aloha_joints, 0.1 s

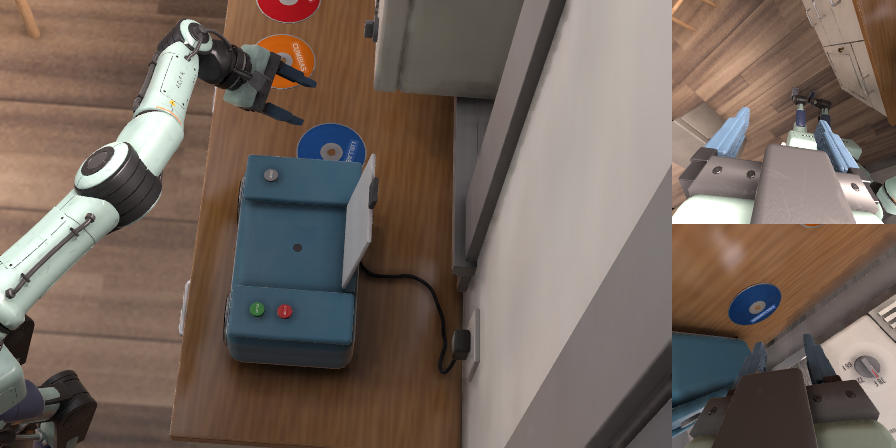R joints -6 68 33 55 -109 72 -49, 625 -100 842, 59 -50 -63, 80 44 40, 54. L joints -11 -3 -2 86 -21 91 5, 300 268 1112, 0 0 -100, 0 -100 0, 94. Torso joints 280. Camera -53 -866 2348, 34 33 -88, 75 -66 4
[-0.187, -0.054, -0.041, 1.502, -0.367, 1.589, 0.094, 1.00, -0.104, 1.179, 0.569, 0.953, -1.904, 1.261, -0.859, 0.57, 0.280]

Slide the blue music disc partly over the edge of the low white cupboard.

[-0.187, -0.054, -0.041, 1.502, -0.367, 1.589, 0.094, 1.00, -0.036, 1.191, 0.485, 1.029, -2.042, 1.071, -0.935, 0.15, 0.280]
